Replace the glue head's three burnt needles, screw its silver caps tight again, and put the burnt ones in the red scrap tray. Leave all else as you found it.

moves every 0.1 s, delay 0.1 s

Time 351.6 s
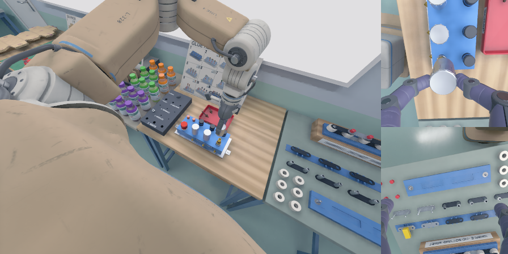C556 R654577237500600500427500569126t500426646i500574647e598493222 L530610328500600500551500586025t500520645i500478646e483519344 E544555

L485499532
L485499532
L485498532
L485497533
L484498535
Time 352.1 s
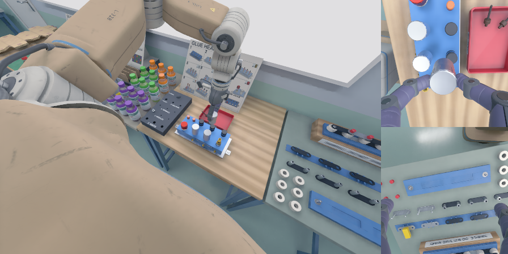C556 R654577237500600500427500569126t500426646i500574647e598493221 L523609344500600500551500586025t500520645i500478646e473519348 E544555

L482499537
L482499537
L483499537
L484498537
L484498537
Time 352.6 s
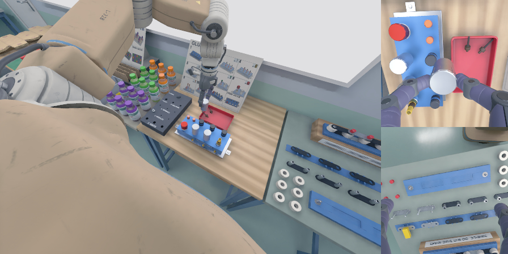C556 R654577237500600500427500569126t500426646i500574647e598493221 L515609363500600499551501586025t500520645i500478646e466520350 E544555

L483499536
L484505534
L485512531
L488522524
L491528515
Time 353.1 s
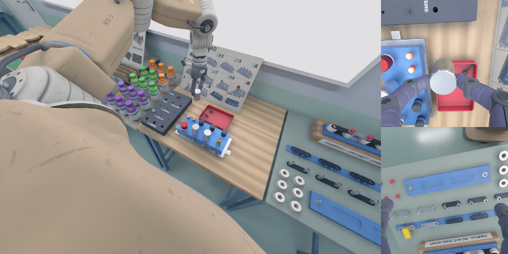C556 R654577237500600500427500569126t500426646i500574647e598492221 L507612381500600499551501586025t500520645i500478646e466523351 E544555

L495532507
L498532502e508529501
L500529499
L500527498
L500523498
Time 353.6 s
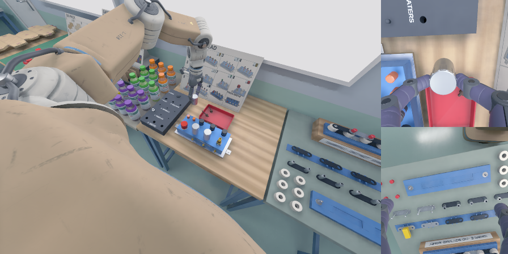C556 R654576237500600500427500569126t500426646i500574647e598492221 L504627386499600499551501586025t500520645i500478646e468533351 E544555

L499523498
L499520498
L499518498
L499513498
L499508499
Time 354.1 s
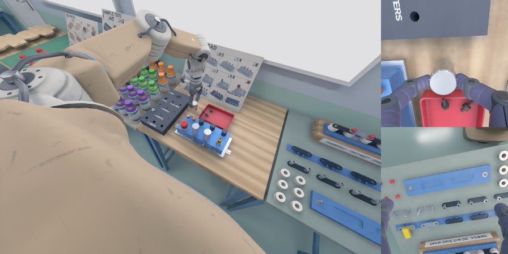C556 R654576237500600500427500569126t500426646i500574647e598492221 L505639386500600500551501586025t500520645i500478646e471542351 E544555

L499504499
L499502498
L499501498
L499501498
hold
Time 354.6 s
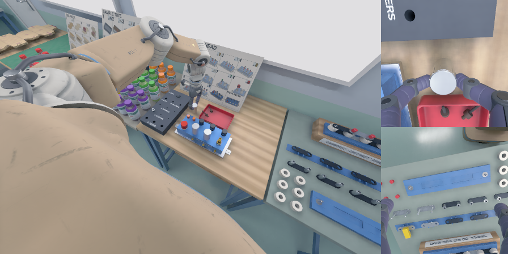C556 R654576237500600500427500569126t500426646i500574647e598492221 L505642386500600500551500586025t500520645i500478646e472544350 E544555

hold
Lt500473488i500541478
Lt500490497i500516495
L499498498t500501500i500499500
Lt500503500i500497500
